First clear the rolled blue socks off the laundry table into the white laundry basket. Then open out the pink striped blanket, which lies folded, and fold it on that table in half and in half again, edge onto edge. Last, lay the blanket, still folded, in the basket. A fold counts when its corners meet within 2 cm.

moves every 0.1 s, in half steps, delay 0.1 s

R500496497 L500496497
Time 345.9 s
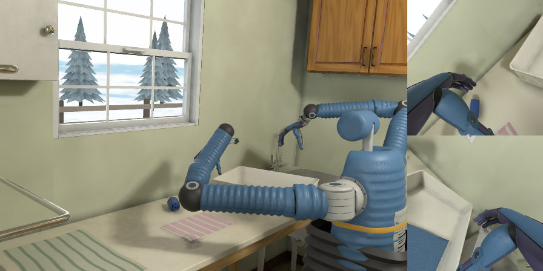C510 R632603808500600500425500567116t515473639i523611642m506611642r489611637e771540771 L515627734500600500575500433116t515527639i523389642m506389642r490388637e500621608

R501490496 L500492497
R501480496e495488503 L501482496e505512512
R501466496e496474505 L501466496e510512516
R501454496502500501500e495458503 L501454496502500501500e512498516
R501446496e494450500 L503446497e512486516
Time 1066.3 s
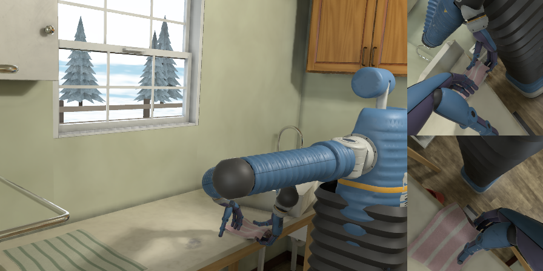C510 R571672657435550558537587467056t515506644i523576642m506576642r490577637e617618750 L537664635500600500433500426091t515512644i523406642m506406642r489405637e529572505

R504490498497500497500
R503490500
R503492500498500499500
R502492501498500499500
hold
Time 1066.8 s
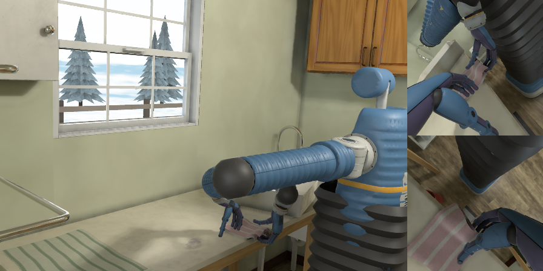C510 R572670656436552557539586466056t515506644i523576642m506577642r490577637e616617751 L537664635500600500433500426091t515512644i523406642m506406642r489405637e529572505

hold
hold
hold
R503496500e490486496
Re479456497
Re469430497
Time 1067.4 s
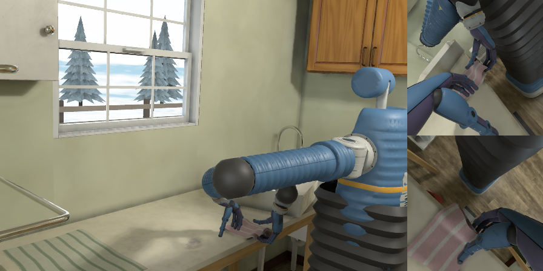C510 R571670656436552557539585465056t515506644i523576642m506577642r490577637e616616751 L537664635500600500433500426091t515512644i523406642m506406642r489405637e529572505

Re467422492
R503498500498500499500e470424492
Re472426489
Re470420482
Re472420481
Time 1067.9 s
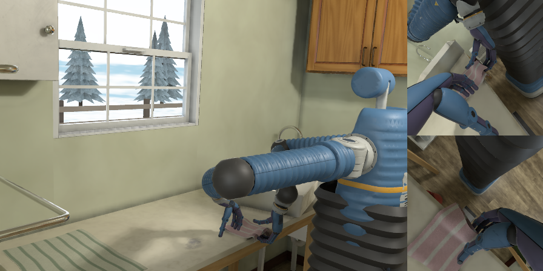C510 R571670656436552557539585465056t515506644i523576642m506577642r490577637e608596750 L537665635500600500433500426091t515512644i523406642m506406642r489405637e529573505

Re474424478
R502496501e482444481
Re491474487
hold
hold
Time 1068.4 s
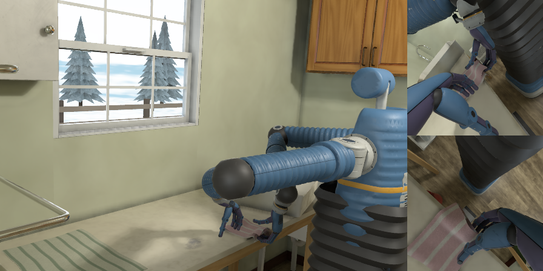C510 R571670656436553557539585465056t515506644i523576642m506577642r490577637e603580746 L537664635500600500433500426091t515512644i523406642m506406642r489405637e529573505

hold
hold
R507496498502502501500t500497499i500503500m500503500r500503500e500518500
R510496495t500494498i500507500m500506500r500507500e501530498
R510500495500500503500t500491498i500510500m500509500r500510500e504538498
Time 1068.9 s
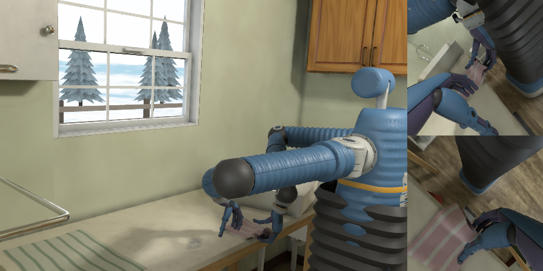C510 R572669656437552557539585465057t515506644i523577642m506577642r490578637e604581746 L537664635500600500433500426091t515512644i523406642m506406642r489405637e529573505

R507502495502500504500t500489498i500511500m500511500r500511500e504542498
R507502495t500487499i500510500m500511500r500511500e502538494
R505504497503500503500t500489501i500510500m500511500r500511500e502538494
R504506498503500503500t500489500i500510500m500511500r500511500e505542497
R504508501503500503500t500488498i500511500m500511500r500511500e507542498
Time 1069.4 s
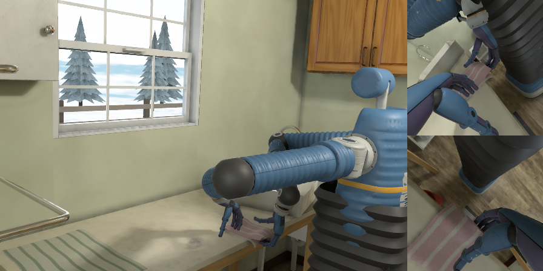C510 R573670655436550558537586466088t515491643i523593642m506593642r490594638e605590746 L537664635500600500433500426091t515512644i523406642m506406642r489405637e529573505

R502508501t500488497i500511500m500511500r500510500e507536498
R502508501502500504500t500489496i500511500m500511500r500510500e507534498
R500508503502500504500e510538498
R499510504503500503500e510540498
R495510506e511538502
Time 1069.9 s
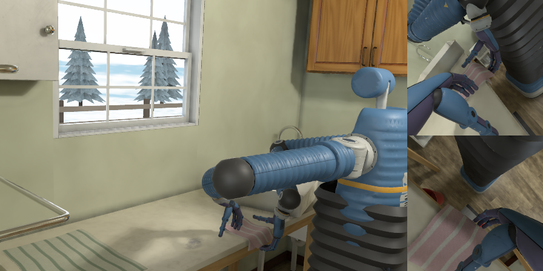C510 R573673656435548559535588468116t515474639i523610642m506610642r490610638e608600747 L537664635500600500433500426091t515512644i523406642m506406642r489405637e529572505

R495510506e513536503
R495508509e515534505
R496508507e515534505
R496510507e516538503
R496512507e516536500
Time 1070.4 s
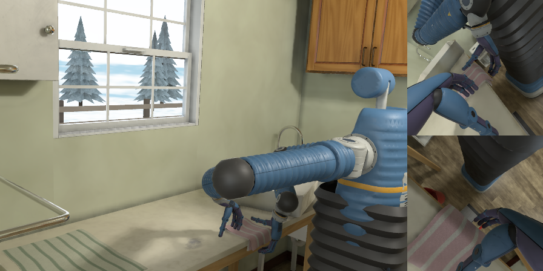C510 R571677657435547559535588468116t515473638i523611642m506611642r490611638e612609749 L537664635500600500433500426091t515512644i523406642m506406642r489405637e529573505

R498512506e517536502
R499512507e517534502
R505512510e515524505
R508510512
R514506515
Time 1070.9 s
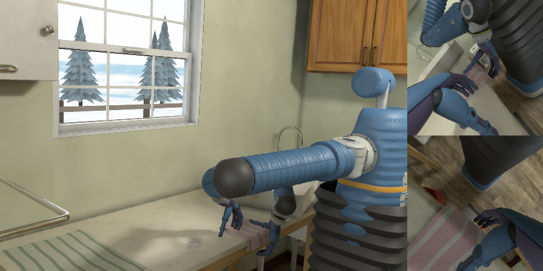C510 R570680660435547559535588468116t515473638i523611642m506611642r490611638e617617751 L537664635500600500433500426091t515512644i523406642m506406642r489405637e529572505

R517506517
R517504517
R515502516
R515500516
R517500514
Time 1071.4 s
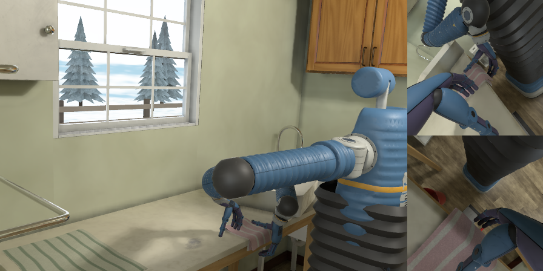C510 R572682663435547559535588468116t515473638i523611642m506611642r490611638e620618755 L537664635500600500433500426091t515512644i523406642m506406642r489405637e529572505

R512498510
hold
hold
hold
hold
R503498500
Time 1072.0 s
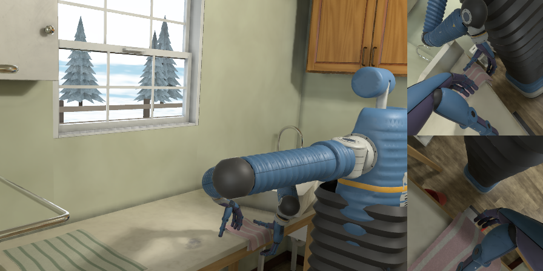C510 R575683666435547559535588468116t515473638i523611642m506611642r490611638e621617757 L537664635500600500433500426091t515512644i523406642m506406642r489405637e529572505

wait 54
Re478468494
Re463436491
Re456420486
Re459420483 L503496500
Re460422479
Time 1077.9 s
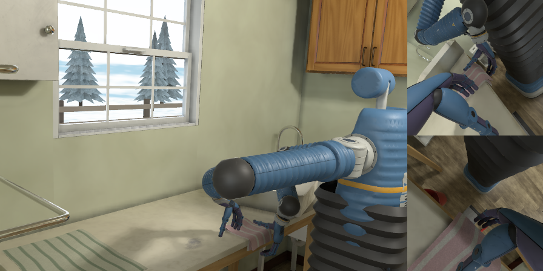C510 R575683666434547559535588469116t515473638i523611642m506611642r490611638e616607755 L537664635500600500433500426091t515512644i523406642m506406642r489405637e529573505

Re461422474
Re462422470
Re465424467
Re466424463
Re472434465
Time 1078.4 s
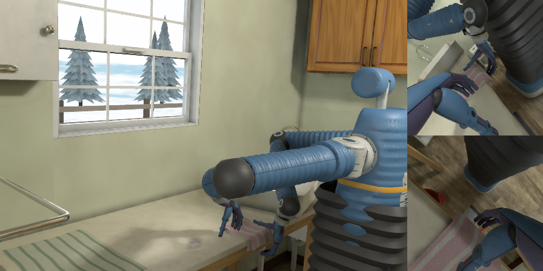C510 R575683666434547559535589469116t515473638i523611642m506611642r490611638e606585749 L537665635500600500433500426091t515512644i523406642m506406642r489405637e529573505

hold
hold
hold
hold
hold
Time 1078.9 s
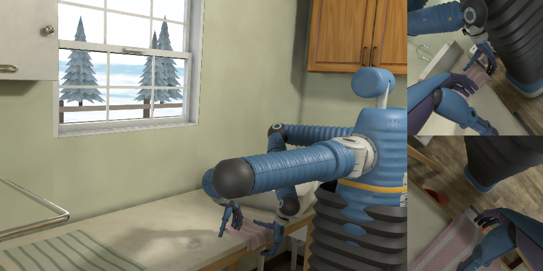C510 R575683666435547559535588469116t515473638i523611642m506611642r490611638e603577745 L537665635500600500433500426091t515512644i523406642m506406642r489405637e529572505

hold
R500498500
R495500506e505514507
R488504514500498500500e512528516
R481506518e520542525
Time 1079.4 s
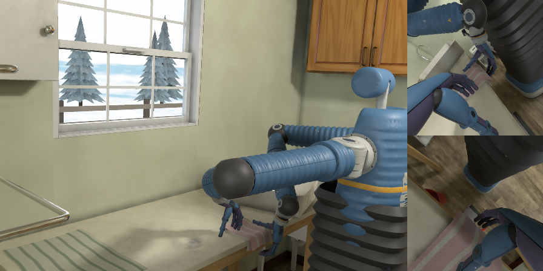C510 R574683666435547559535588469116t515473638i523611642m506611642r490611638e603578746 L537665634500600500433500426091t515512644i523406642m506406642r489405637e529572505

R480504520e527550534
R482498521e526544531
R483496520e520530523
R484494515e515524516
R488494511e514526512
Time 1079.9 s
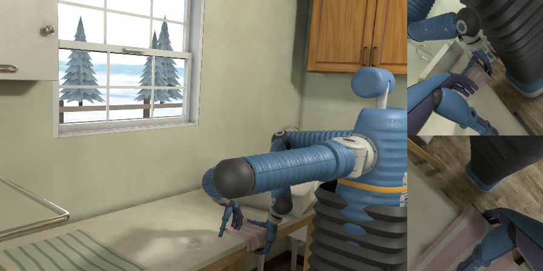C510 R568684672434547559535588469116t515473638i523611642m506611642r490611638e610587754 L537664635500600500433500426091t515512644i523406642m506406642r489405637e529573505

R495494506
hold
hold
hold
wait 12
R504496498t500506502i500499500m500499500r500499500e503516500
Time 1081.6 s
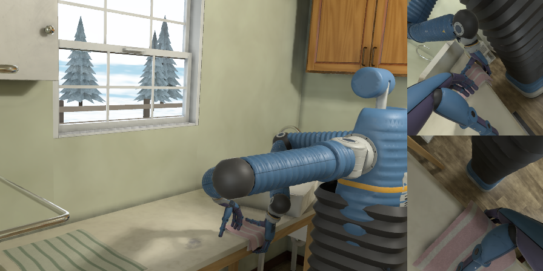C510 R567684673434547559535588469116t515473638i523611642m506611642r490611638e612590756 L537665635500600500433500426091t515512644i523406642m506406642r489405637e529573505

R505496497t500521503i500496500m500495500r500496500e509532502
R508496497t500523504i500492500m500492500r500493500e510534504
R510496495t500521503i500490500m500490500r500490500e509532502
R512496492t500513502i500489500m500489500r500489500e503522497
R515496489t500509501i500489500m500489500r500489500
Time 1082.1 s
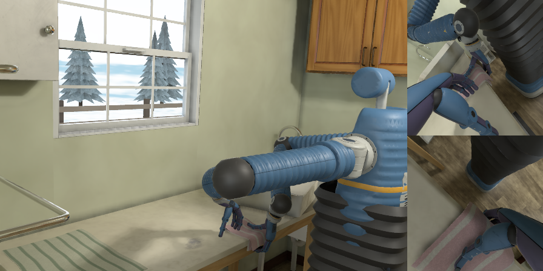C510 R568684672434547559535588469089t515497643i523601642m506602642r490602638e614596758 L537665635500600500433500426091t515512644i523406642m506406642r489405637e529573505

R515494486t500502498i500489500m500489500r500489500
R517496486t500496497i500490500m500489500r500489500
R517496486t500493498i500490500m500489500r500489500
R517494486t500493496i500490500m500490500r500490500
R519492487t501499497i500495500m500495500r500495500
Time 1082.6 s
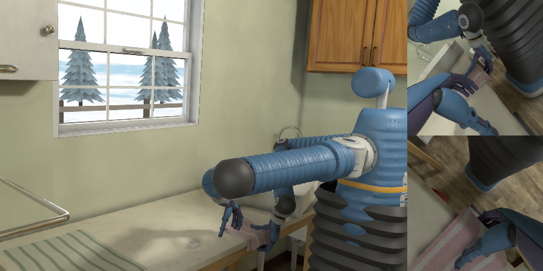C510 R571683668434547559535588469073t514496643i523584642m506584642r490585638e613598756 L537665635500600500433500426091t515512644i523406642m506406642r489405637e529573505

R518490489t500503500i500496500m500497500r500497500
R515488489t500505501e500516494
R513488488t500505501e505530497
R513488491t500505501e508534497
R512486492t500503501i500497500m500499500r500497500e507528498
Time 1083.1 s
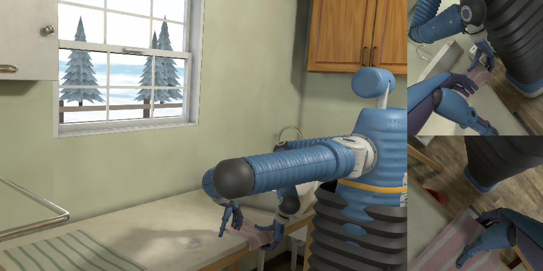C510 R575681665434547559535588469064t515500643i523579642m506579642r490580638e613601755 L537665635500600500433500426091t515512644i523406642m506406642r489405637e529573505

R511484494t500506501i499494499m500497499r500493500e504518498
R511484494498500499500t500501500i500501500m500499500r500500499e500506497
R508482494i500503500m500501500r500502500
R507482495498500499500
R504482498497500497500i500501500
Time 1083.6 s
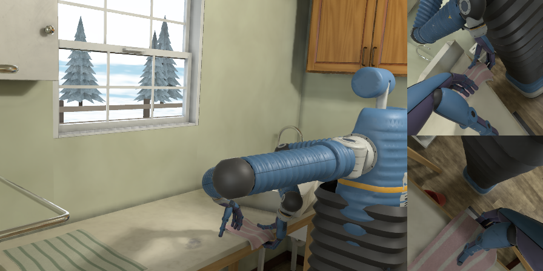C510 R577678663435548558536588468060t515504643i523579642m506579642r490579637e615604755 L537665635500600500433500426091t515512644i523406642m506406642r489405637e529572505

R503480500
R502478501498500499500
R502476501498500499500
R499478504497500497500
R499478504
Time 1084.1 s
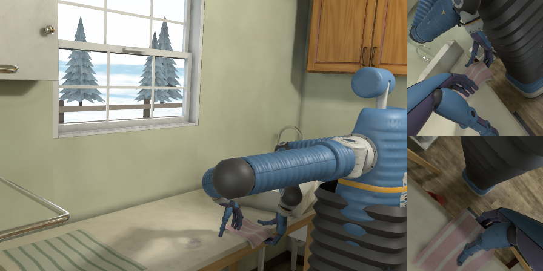C510 R577673663436551557538586466061t515504643i523579642m506579642r490580638e615602756 L537665635500600500433500426091t515512644i523406642m506406642r489405637e529572505

R498478506498500499500
R496478505498500499500
hold
R502494501
hold
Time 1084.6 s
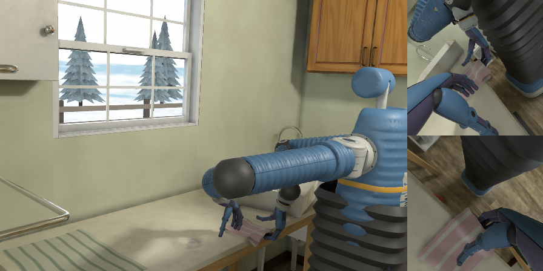C510 R576669664436553556539585465061t515503643i523579642m506579642r490580638e616600758 L537665635500600500433500426091t515512644i523406642m506406642r489405637e529572505

hold
R504500498t500501500i500499500m500499500r500499500
R507502498t500504500i500495500m500496500r500495500
R508504497t500508501i500492500m500492500r500492500
R505502497t500510501i500490500m500490500r500489500
R505502497t500511501i500489500m500489500r500489500
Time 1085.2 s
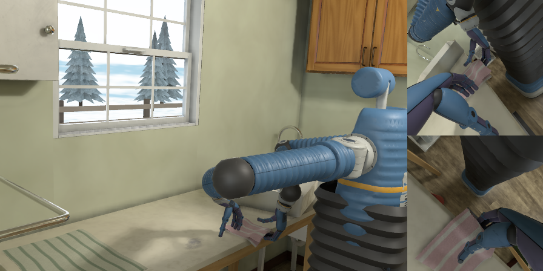C510 R577670664436553556539585465049t515509644i523573642m506574642r490574638e616600758 L537665635500600500433500426091t515512644i523406642m506406642r489405637e529572505

R505502497t500512500i500489500m500489500r500489500
R507502498t500502500i500498499m501500500r500495500
R505502497t500506501i499496499m500499500r500495500
R505502497t500501500i500497500m500498500r500498500
R505502497t500504500i500496501
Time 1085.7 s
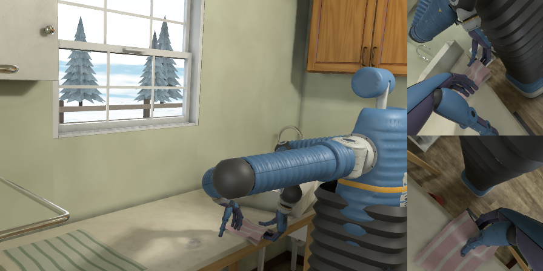C510 R577672663436553556539585465029t515521645i523563642m506565642r490562638e615601757 L537665635500600500433500426091t515512644i523406642m506406642r489405637e529572505

R507502498t500498499i500501500m500499500
R508502497t500504500i500498499m500499500r500496500
Rt500501500i500499500m500499500r500500499
R504498498t500502500m500499500r500498499
Rt500506500i500497499m500498499r500497500
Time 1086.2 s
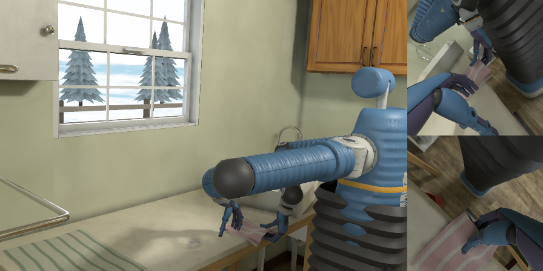C510 R578673662436553556539585465022t515523645i523560642m506561642r490559637e615602756 L537665635500600500433500426091t515512644i523406642m506406642r489405637e529572505

Rt500499500i500501500m500499500r500501500
Rt500499500i500501500
hold
hold
Rt504499500
hold
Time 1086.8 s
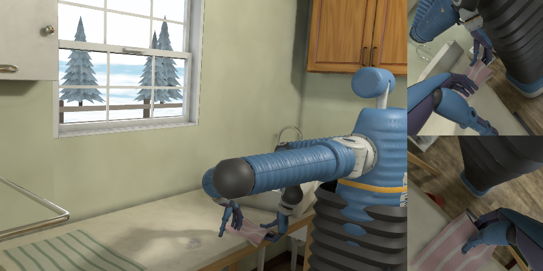C510 R578673662436553556539585465022t515524645i523560642m506560642r490560637e615602756 L537665635500600500433500426091t515512644i523406642m506406642r489405637e529572505

Rt504499500
Rt504499500
Rt504499500
Rt504499500
Rt504500500
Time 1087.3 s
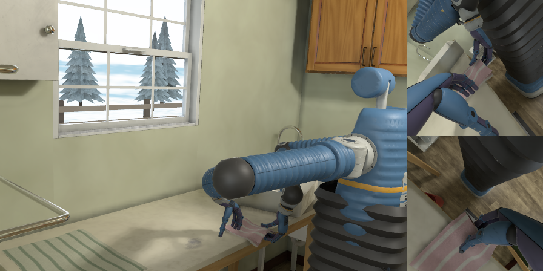C510 R578673662436553556539585465023t522522645i523560642m506560642r490560637e615602756 L537665635500600500433500426091t515512644i523406642m506406642r489405637e529572505

Rt504500500
Rt504500500
hold
hold
Rt500511500i501498500m500498500r500499500
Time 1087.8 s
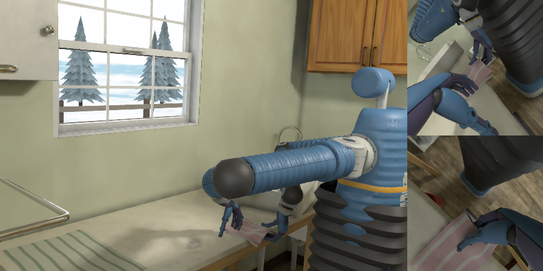C510 R578673662436553556539585465024t528522645i523560642m506560642r490560637e615602756 L537665635500600500433500426091t515512644i523406642m506406642r489405637e529572505

hold
Rt500511500i500498500m500498500
Rt500511499i500498500m500498500
Rt501511499i499498500m500497500
Rt501511499i500498500
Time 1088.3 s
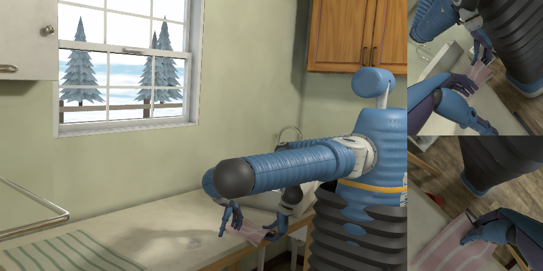C510 R578673662436553556539585465006t528537644i524558642m506558642r490559637e615602756 L537665635500600500433500426091t515512644i523406642m506406642r489405637e529572505

Rt501511499i499497500
hold
Rt500510498
Rt500509499
hold
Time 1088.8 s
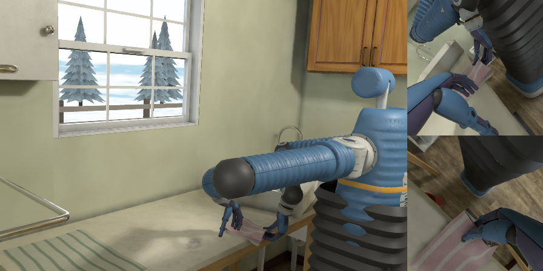C510 R578673662436553556539585465001t528542644i523560644m506556642r490559637e615602756 L537665635500600500433500426091t515512644i523406642m506406642r489405637e529572505

Rt500509498
Rt500508499
Rt497508499
Rt497510499
Rt497508499
Rt497507499
hold
hold
Rt497507499
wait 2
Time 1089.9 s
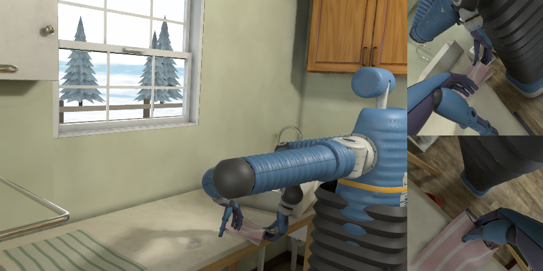C510 R578673662436553556539585465001t527542645i523560644m506556642r490559637e615602756 L537665635500600500433500426091t515512644i523406642m506406642r489405637e529572505

Rt497507499
hold
hold
Rt497504499
hold
Rt497505499
Rt497506499
Rt497507499
hold
Rt497507499
hold
Rt497507499
hold
Rt497507499
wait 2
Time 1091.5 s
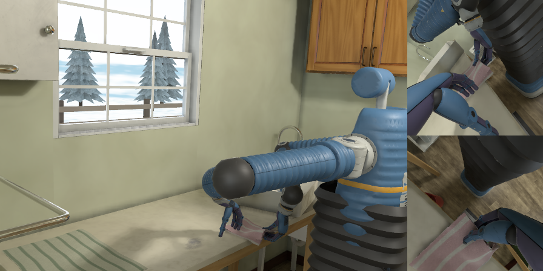C510 R578673662436553556539585465003t522541644i523560644m506557642r490559637e615602756 L537665635500600500433500426091t515512644i523406642m506406642r489405637e529572505

Rt497507499
Ri500499499
Ri500495499
Rt497507499
Ri500495499
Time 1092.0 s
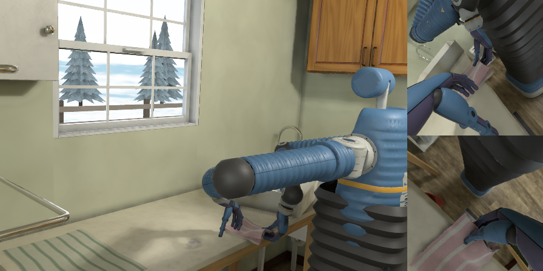C510 R578673662436553556539585465003t520542644i523561644m506558643r490559637e615602756 L537665635500600500433500426091t515512644i523406642m506406642r489405637e529572505

Ri500495498
hold
hold
Ri500495498
hold
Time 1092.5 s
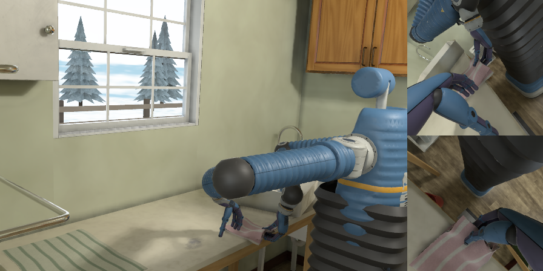C510 R578673662436553556539585465003t518542644i524560644m506558643r490559637e615602756 L537665635500600500433500426091t515512644i523406642m506406642r489405637e529572505

hold
hold
Rt497494499
hold
Rt497494499i499495498
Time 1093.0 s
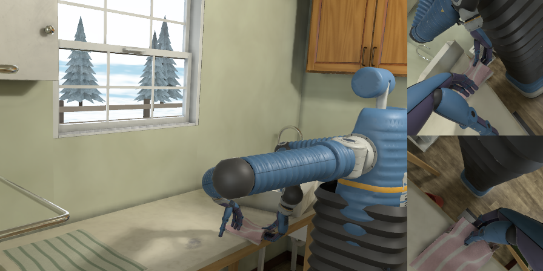C510 R578673662436553556539585465004t517538644i525558643m506557643r490559637e615602756 L537665635500600500433500426091t515512644i523406642m506406642r489405637e529572505

Rt499496500i499495499
Ri499496499
Ri499496499
Ri499496498
Ri499496498
